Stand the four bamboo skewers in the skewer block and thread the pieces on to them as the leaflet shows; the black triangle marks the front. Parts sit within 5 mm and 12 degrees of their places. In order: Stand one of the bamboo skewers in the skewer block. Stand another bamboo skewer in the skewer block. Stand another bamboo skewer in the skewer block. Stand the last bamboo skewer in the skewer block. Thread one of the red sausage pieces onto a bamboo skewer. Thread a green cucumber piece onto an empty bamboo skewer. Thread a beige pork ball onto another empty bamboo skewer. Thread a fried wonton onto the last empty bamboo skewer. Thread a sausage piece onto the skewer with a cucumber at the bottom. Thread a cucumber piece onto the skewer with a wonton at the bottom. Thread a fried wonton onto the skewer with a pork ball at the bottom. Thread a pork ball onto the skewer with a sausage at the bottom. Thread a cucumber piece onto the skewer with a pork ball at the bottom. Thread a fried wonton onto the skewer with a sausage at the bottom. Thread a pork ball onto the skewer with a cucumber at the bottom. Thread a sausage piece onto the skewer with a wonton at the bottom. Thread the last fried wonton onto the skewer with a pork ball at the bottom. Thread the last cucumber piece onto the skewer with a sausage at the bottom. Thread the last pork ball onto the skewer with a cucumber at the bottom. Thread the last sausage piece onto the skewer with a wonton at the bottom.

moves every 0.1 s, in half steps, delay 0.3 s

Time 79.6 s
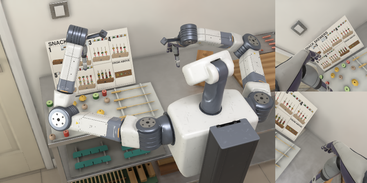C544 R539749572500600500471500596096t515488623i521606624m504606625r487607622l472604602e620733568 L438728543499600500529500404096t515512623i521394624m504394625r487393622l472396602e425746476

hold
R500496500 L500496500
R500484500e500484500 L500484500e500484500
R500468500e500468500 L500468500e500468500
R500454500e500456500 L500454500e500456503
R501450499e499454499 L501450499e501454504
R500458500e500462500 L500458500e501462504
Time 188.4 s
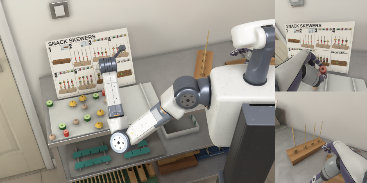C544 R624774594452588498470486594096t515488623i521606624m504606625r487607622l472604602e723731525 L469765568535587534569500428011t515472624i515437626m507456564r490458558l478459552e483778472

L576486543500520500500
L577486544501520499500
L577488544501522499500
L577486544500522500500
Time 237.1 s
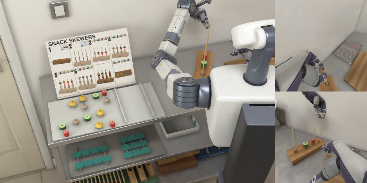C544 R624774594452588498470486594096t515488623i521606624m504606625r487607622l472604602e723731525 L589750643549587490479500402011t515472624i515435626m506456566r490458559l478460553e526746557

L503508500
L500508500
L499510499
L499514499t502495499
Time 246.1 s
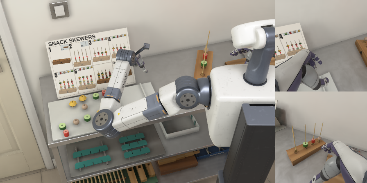C544 R624774594452588498470486594096t515488623i521606624m504606625r487607622l472604602e723731525 L502772581548587513526501403030t515484624i515422626m506457574r490460566l479461560e467758474

L440512430497478500500
L440514430499480499500
L443512430500482500500
L442514427499482501500
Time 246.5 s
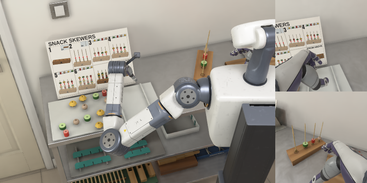C544 R624774594452588498470486594096t515488623i521606624m504606625r487607622l472604602e723731525 L488773566545587521542501409030t515484624i515422626m506457574r490460566l479461560e476766457

L445516424499482501500
L450518423499482499500
L450522423499484499500
L447524426500486500500
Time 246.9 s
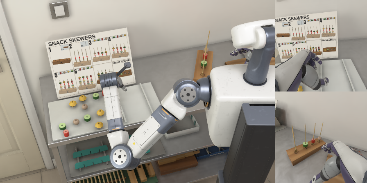C544 R624774594452588498470486594096t515488623i521606624m504606625r487607622l472604602e723731525 L475776550541587528555500416030t515484624i515422626m506457574r490460566l479461560e486771444

L448528430500486500500
L450532431500488500500
L451534436500490500500
L451536441499492501500
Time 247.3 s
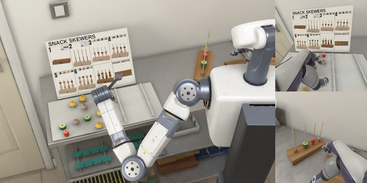C544 R624774594452588498470486594096t515488623i521606624m504606625r487607622l472604602e723731525 L464780534538587532565500424030t515484624i515422626m506457574r490460566l479461560e497773433

L457538452
L466540464500498500500
L477536475
L484532485
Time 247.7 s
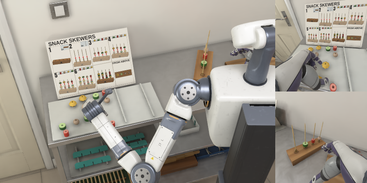C544 R624774594452588498470486594096t515488623i521606624m504606625r487607622l472604602e723731525 L453787520535587535571500429030t515484624i515422626m506457574r490460566l479461560e504774427

L491526492
L497518494
L500510497
hold
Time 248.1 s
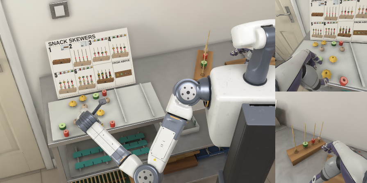C544 R624774594452588498470486594096t515488623i521606624m504606625r487607622l472604602e723731525 L447795514535587536571500430030t515484624i515422626m506457574r490460566l479461560e507775427

L500500500
hold
hold
L501502501
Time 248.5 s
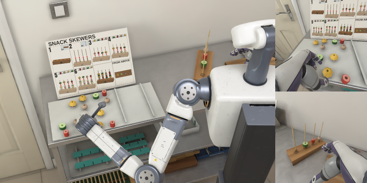C544 R624774594452588498470486594096t515488623i521606624m504606625r487607622l472604602e723731525 L447797513535587536571500430030t515484624i515422626m506457574r490460566l479461560e508776427

L503506503
L504510504
L506514506
L507518507
L507520507
L507520507
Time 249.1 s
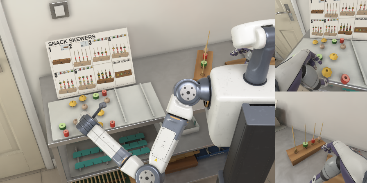C544 R624774594452588498470486594096t515488623i521606624m504606625r487607622l472604602e723731525 L447799514535587536571500430030t515484624i515422626m506457574r490460566l479461560e508776427

L507516507500498500500
L506514506
L504510504
hold
